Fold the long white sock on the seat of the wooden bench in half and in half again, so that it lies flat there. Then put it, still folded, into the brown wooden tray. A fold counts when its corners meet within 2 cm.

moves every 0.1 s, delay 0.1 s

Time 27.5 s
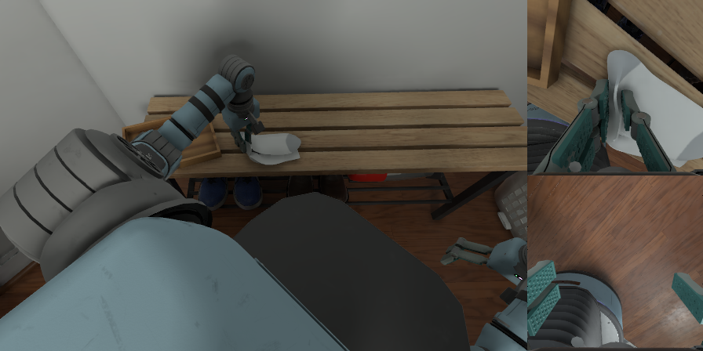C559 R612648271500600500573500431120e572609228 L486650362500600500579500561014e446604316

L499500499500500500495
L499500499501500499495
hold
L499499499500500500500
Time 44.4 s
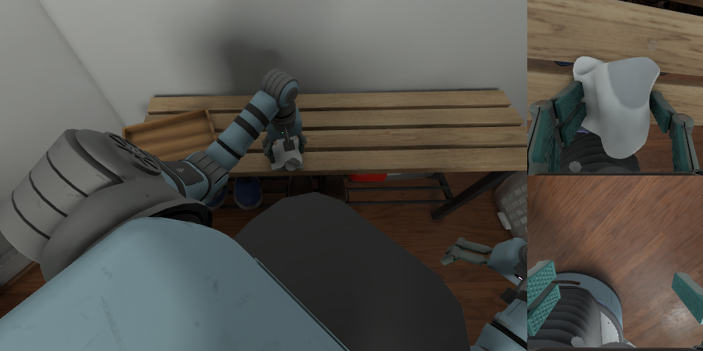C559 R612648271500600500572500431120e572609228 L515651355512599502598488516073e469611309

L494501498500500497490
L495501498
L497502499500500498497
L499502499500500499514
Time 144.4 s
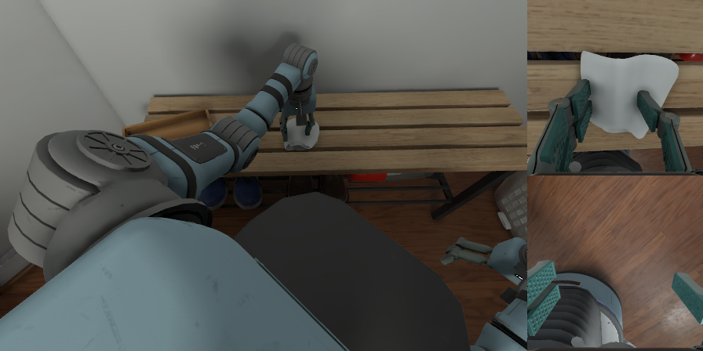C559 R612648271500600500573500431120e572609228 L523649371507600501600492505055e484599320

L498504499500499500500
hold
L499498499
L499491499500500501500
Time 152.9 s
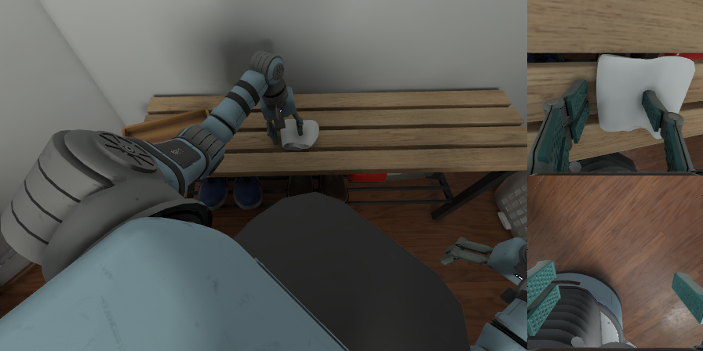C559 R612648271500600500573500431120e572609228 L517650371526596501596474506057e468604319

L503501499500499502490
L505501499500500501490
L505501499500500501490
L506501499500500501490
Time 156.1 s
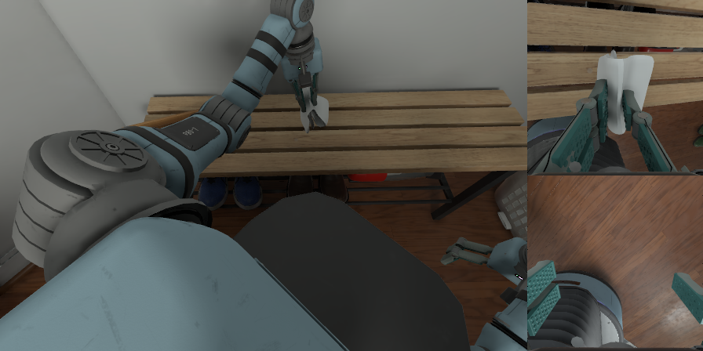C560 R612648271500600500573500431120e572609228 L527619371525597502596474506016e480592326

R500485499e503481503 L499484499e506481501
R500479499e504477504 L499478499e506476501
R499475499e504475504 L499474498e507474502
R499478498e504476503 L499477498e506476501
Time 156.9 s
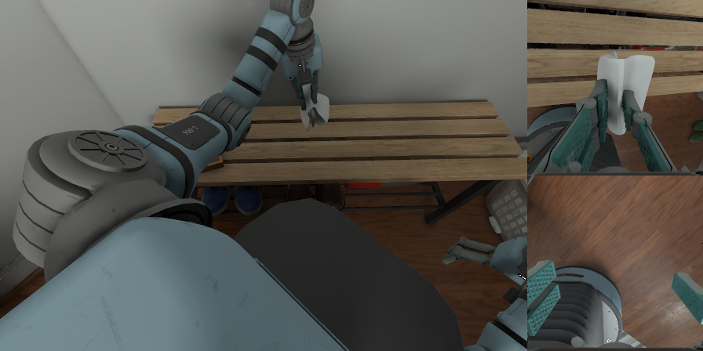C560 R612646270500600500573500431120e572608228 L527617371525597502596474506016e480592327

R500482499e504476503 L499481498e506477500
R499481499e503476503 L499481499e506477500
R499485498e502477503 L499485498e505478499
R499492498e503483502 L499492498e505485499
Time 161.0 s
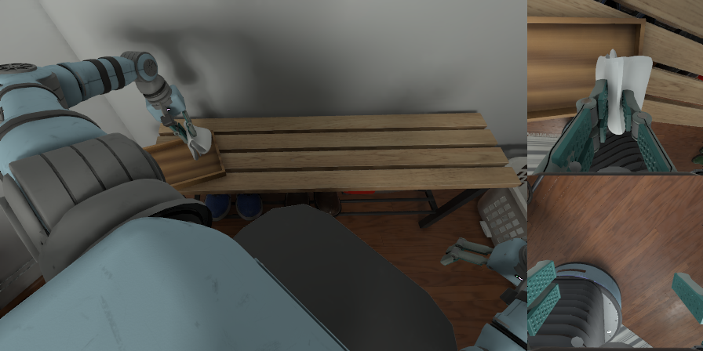C560 R612648270500600500573500431120e571609227 L444651371522598500592480532016e413569317

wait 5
L497511495502499499500
L496523495505499498500
L494526495506500498500
L491523494505500499500
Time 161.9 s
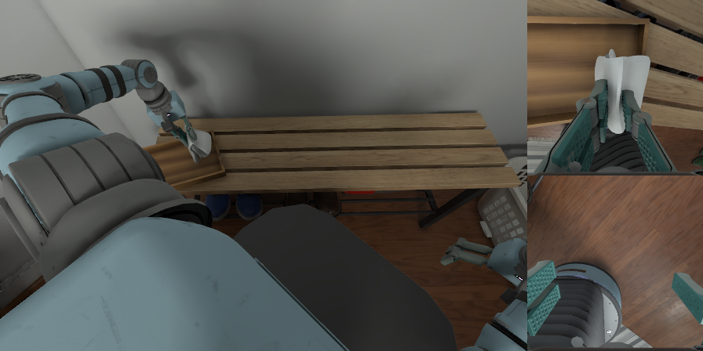C559 R612648270500600500573500431120e571609227 L443656371523597503592477532016e413574315

L486518493
L482513492502499500500
L480512491
L481513491
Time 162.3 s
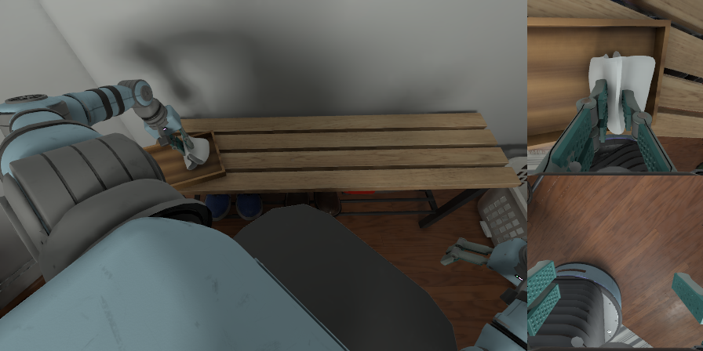C560 R612648270500600500572500431120e571609227 L438665369524597508592474531016e412578312

L482514492
L485514493
L487514494
L490513495
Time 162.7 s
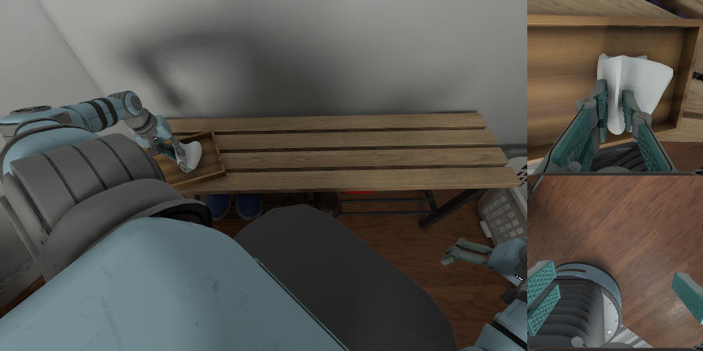C560 R612648270500600500572500431120e572609227 L430671366525596508591474531015e413583310

L494508496500500501500
L497505497
hold
hold
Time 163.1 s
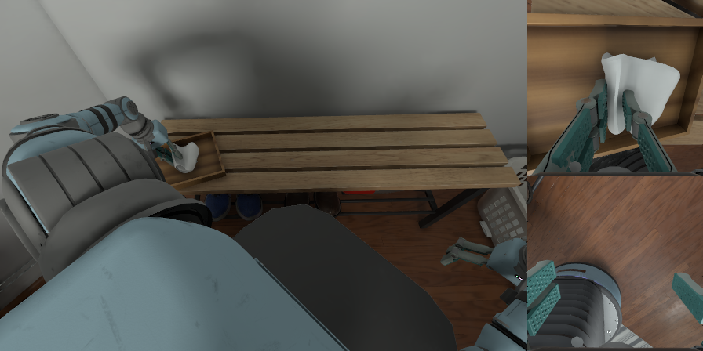C559 R612648271500600500573500431120e571609228 L428674366526596509591473531016e414586310

L495504496500500502512
L491505495500500502530
L490506495
L491505495499500501532
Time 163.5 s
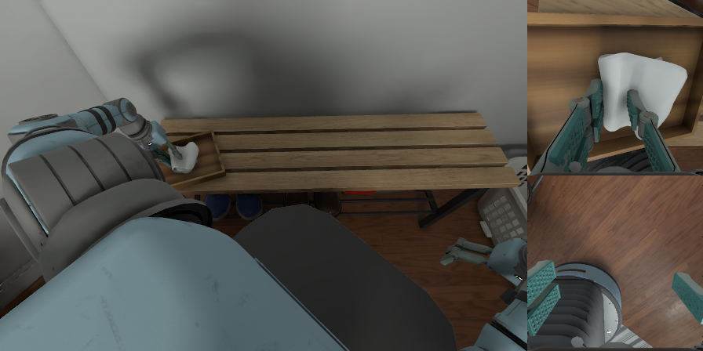C559 R612648270500600500573500431120e571609228 L426674365525596509591474531032e414585309

L492504495
L492503495
hold
hold
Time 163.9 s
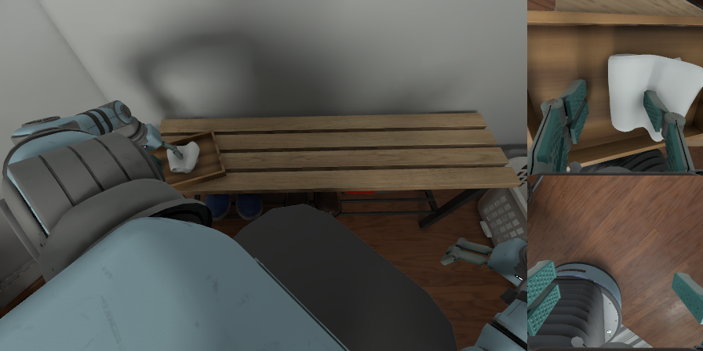C559 R612648270500600500572500431120e571609227 L422676364525596508591474531065e414586309

hold
L498489498
L498478498
L501474498500500501500
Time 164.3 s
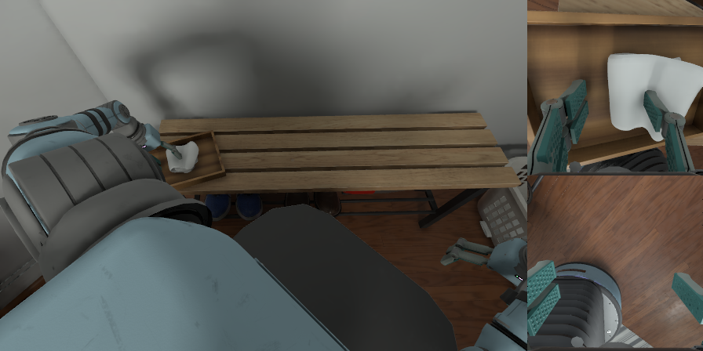C560 R612648270500600500572500431120e571609227 L422674364525597508592474531064e412584308

L506474499499500502492
L515477501496501507500
R500501499 L524481506495501512488
L526483510495501514500
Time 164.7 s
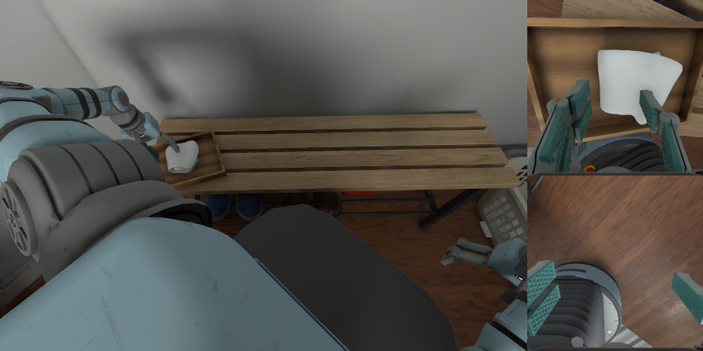C559 R612648270500600500572500431120e572609227 L425664365519598506593480531056e409571312

L524485511496500514500
L515490507498499509500
L505496501
hold
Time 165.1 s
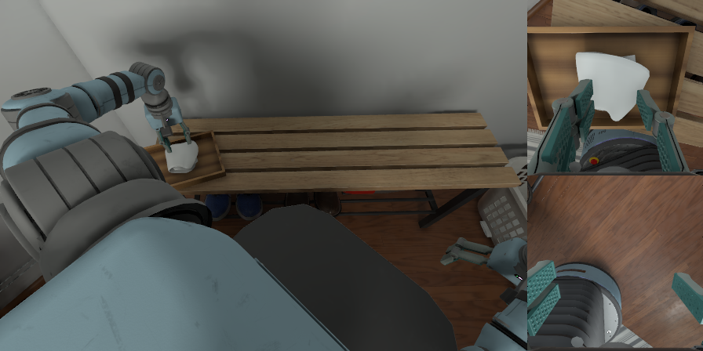C560 R612648270500600500573500431120e571609227 L434658370500600500595500532050e415579315

hold
hold
hold
hold
L500499497
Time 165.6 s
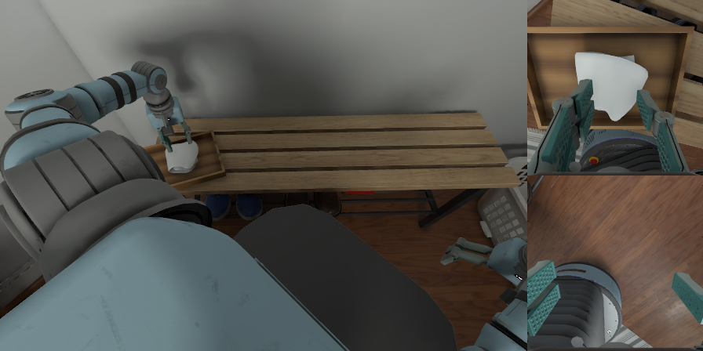C560 R612648270500600500572500431120e571609227 L435659370500600500595500532050e415579315

hold
hold
hold
L501508503501500500488
L503518507501500500486
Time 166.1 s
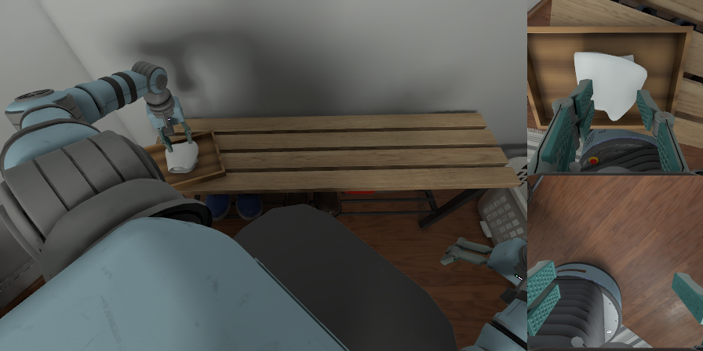C560 R612648270500600500572500431120e571609227 L435659370500600500595500532050e415579315

L504521505500500500500
L503519501
L501517499
L500517498
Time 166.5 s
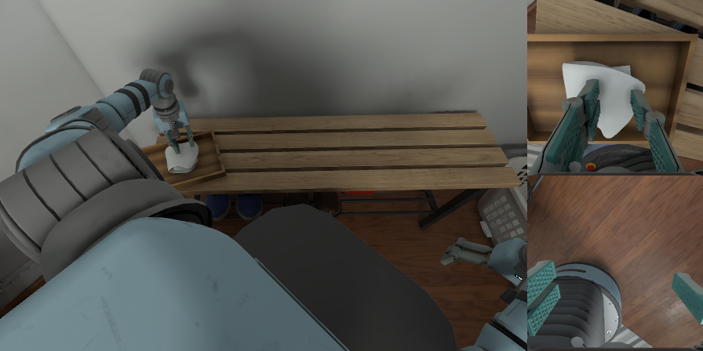C560 R612648270500600500572500431120e571609227 L436667373500600499595500532036e424589316

L500517497
L500516497
L500510498
hold
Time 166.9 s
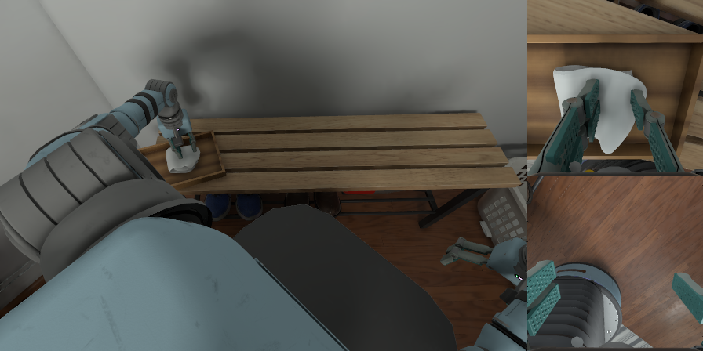C559 R612648271500600500572500431120e571609228 L436673373500600499595500532036e429593316

hold
L500506498
hold
hold
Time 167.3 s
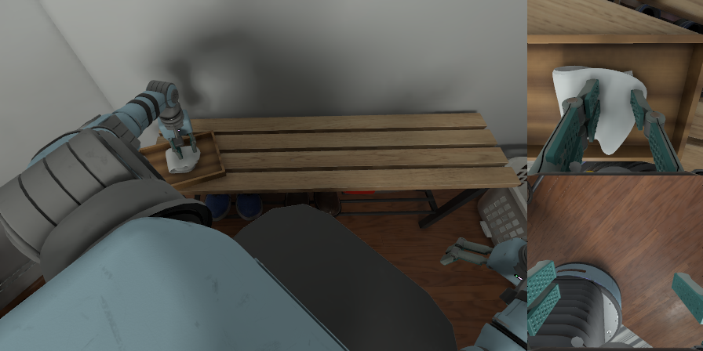C559 R612648271500600500572500431120e571609228 L436674374499600499595501532036e429594317

L500494498
L500483498501500499505
L499478498
L500474499500500500522
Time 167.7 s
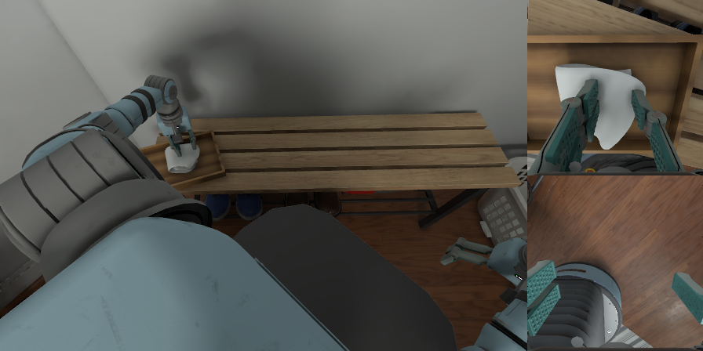C560 R612648270500600500572500431120e572609227 L437669373499600500595500532042e426591315

L502474500
L503476501500500499531
L503477502
L503476502499500500532
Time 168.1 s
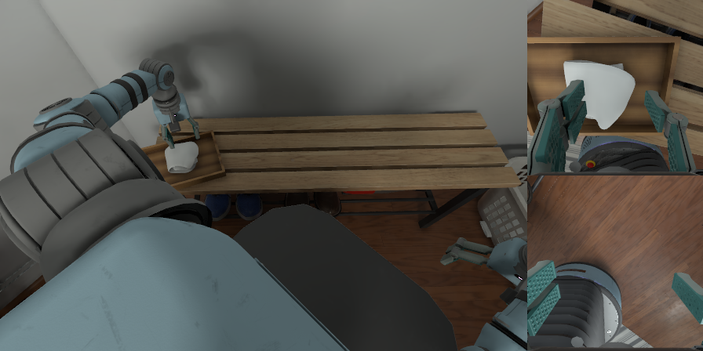C560 R612648270500600500573500431120e571609227 L438658374500600500595500532076e421585317

L503476502
L503478502
L502486500
hold
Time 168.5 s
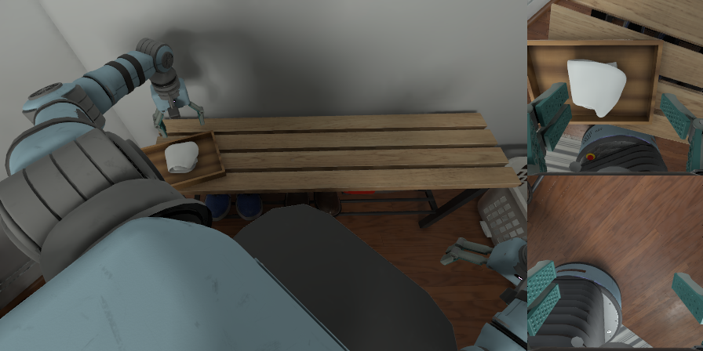C559 R612648270500600500573500431120e571609228 L440649377499600500595501532101e420579319

hold
hold
L508504495501494499500
L518508493501487500500
L521510492501485500500
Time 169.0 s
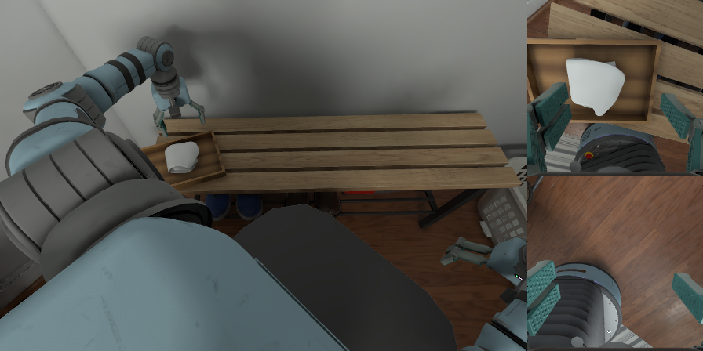C560 R612648270500600500573500431120e572609227 L442649376500600500594500535101e420580319

L521510492500485500500
L521510492500485499500
L521510492501485499500
L521510492501485500500
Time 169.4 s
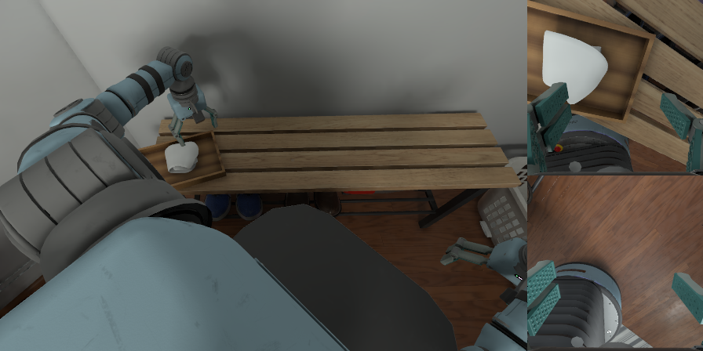C560 R612648270500600500572500431120e571609227 L451654374500600500583500556100e425588318

L521510493500485500500
L521510493500485499500
L521510493501485499500
L520510493501485500500
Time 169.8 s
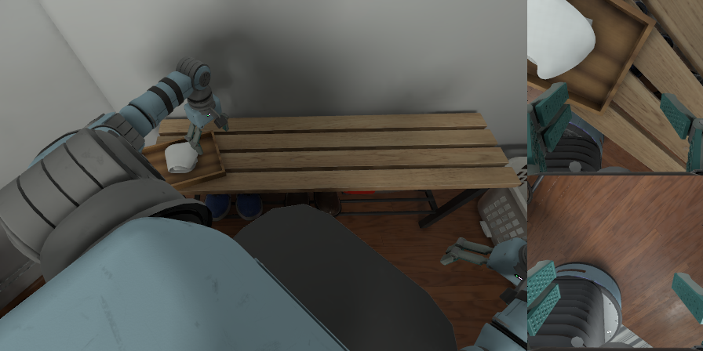C560 R612648270500600500572500431120e571609227 L461658372500600500567500574101e432595317

L519509493500486500500
L511506495500492500500
L504502497
hold
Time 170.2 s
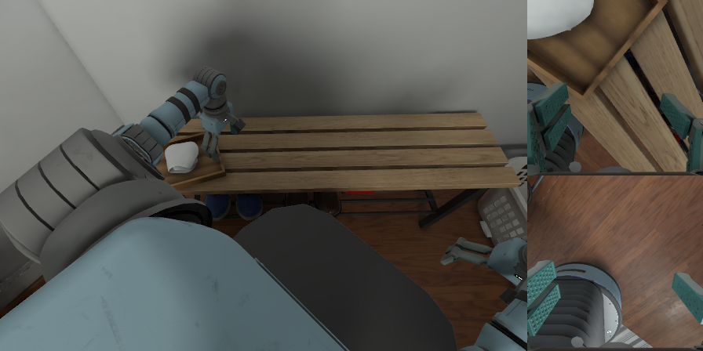C560 R612648270500600500572500431120e571609227 L469662370499600500552501585101e438600316

hold
hold
hold
L498500499
hold
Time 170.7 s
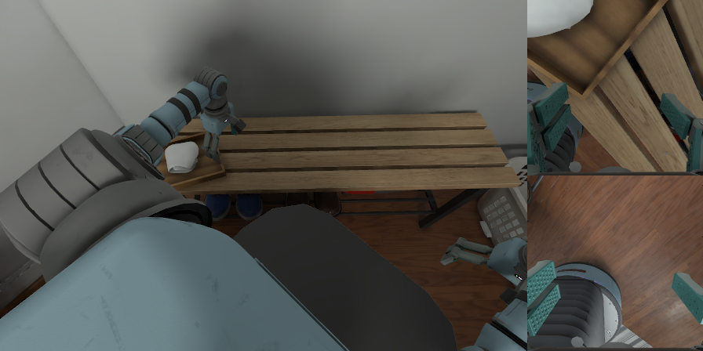C560 R612648270500600500572500431120e571609227 L469662370500600500552500585101e438600316

hold
L499500498
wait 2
L485499498502506498494
L471499497504513496487
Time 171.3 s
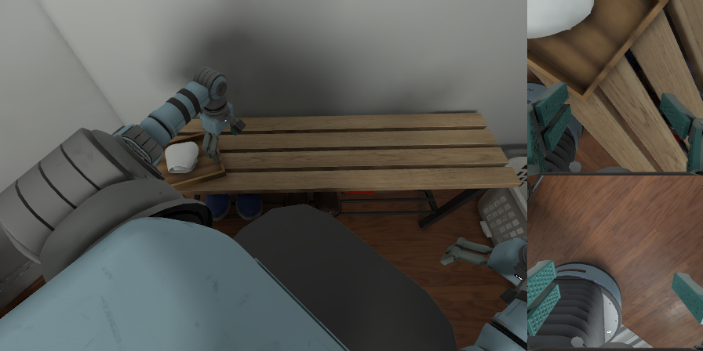C560 R612648270500600500572500431120e571609227 L468662370500600500553500585101e435599315

L465500496504516495500
L465500496504516494490
L466499496503516495500
L466498496503516495494
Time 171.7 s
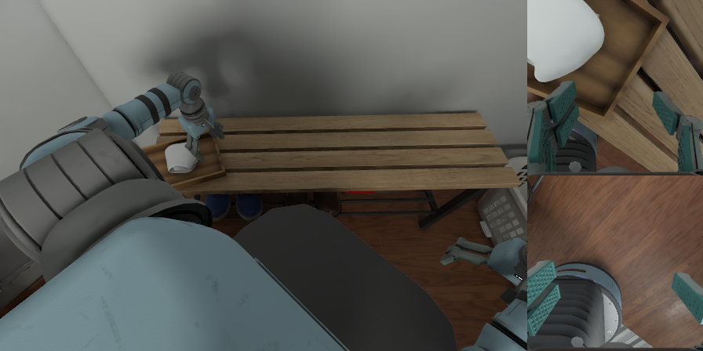C560 R612648270500600500572500431120e572609227 L456662369507600505569491572082e422590313

L466498495504516495500
L465498494504516496494
L466497494503516496500
L467498495503515496496
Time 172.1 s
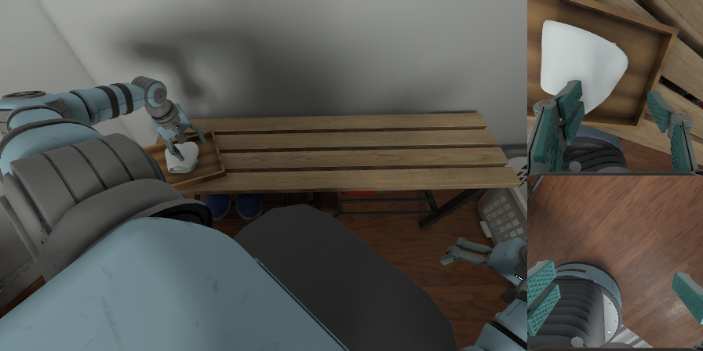C559 R612648270500600500572500431120e572609227 L441662368516598508584482552070e411575313

L470501494503513496500
L473506493502511497500
L478513493501506498500
L484519493501502500500
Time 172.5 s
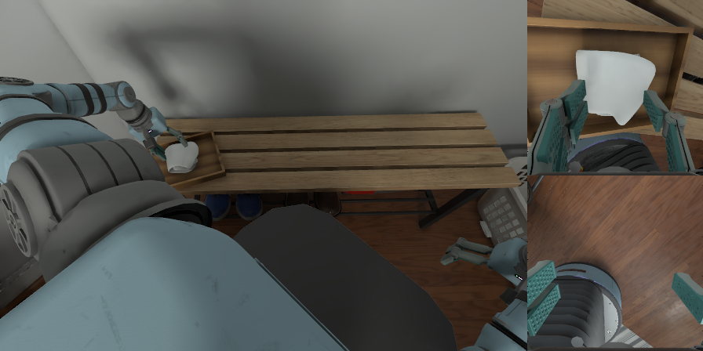C559 R612648270500600500573500431120e572609227 L428664367524597508591475533066e409572312

L492520495
L497520497
L500519497
L502517498500500501488
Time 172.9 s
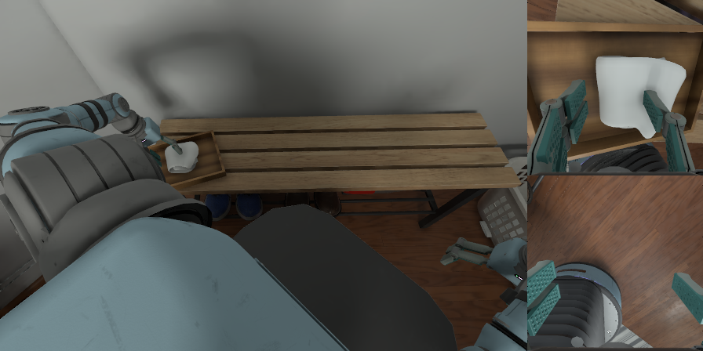C560 R612648270500600500573500431120e572609227 L423672366525597508591474531066e413583309

L504510499
L506503499500500501478
L506501499500500501500
L505502499500500501490
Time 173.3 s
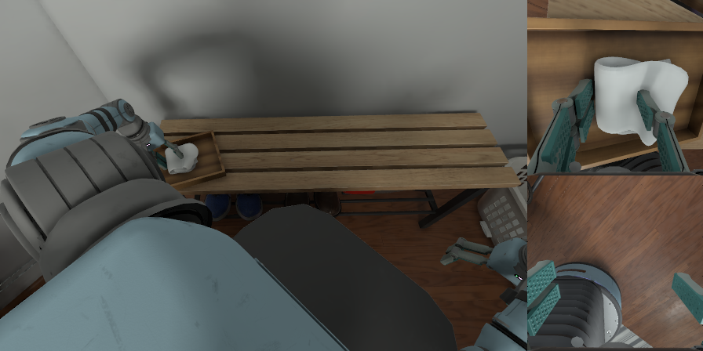C559 R612648271500600500572500431120e571609228 L424676366525596509591474531045e416588310

L506501500499500501490
L506501499499500501490
L507501499500500500490
L507502500500500500490
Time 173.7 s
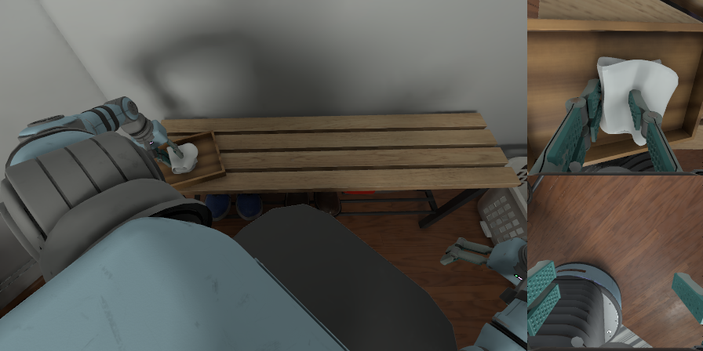C559 R612648271500600500573500431120e571609228 L427675367524597509591474531026e415587310

L505502499
hold
hold
L504501499499501500490
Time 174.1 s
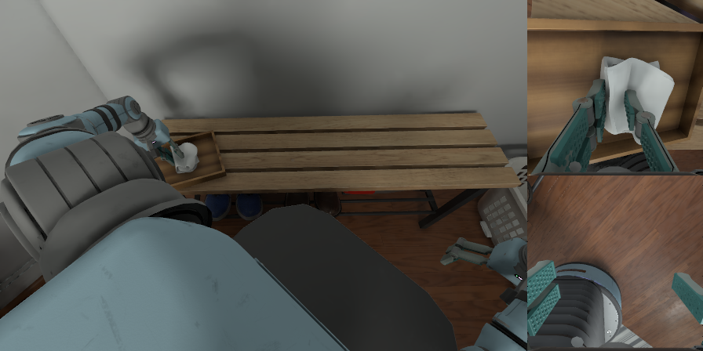C559 R612648271500600500572500431120e571609228 L428674367524597509591474531021e416587310

L506500499499501500490
L505500499498500500500
L504498499497500500500
L506490500497500500493
